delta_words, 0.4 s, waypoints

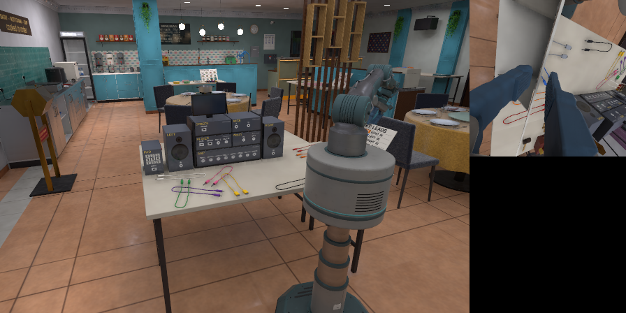R 817 434 1700, -47 87 -16, -82 -50 -28, 25. Base. Camera 1511, 0 36 93, 100 1 0

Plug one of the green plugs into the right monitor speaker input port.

R right 6 up 26 away 2 tipaway 0
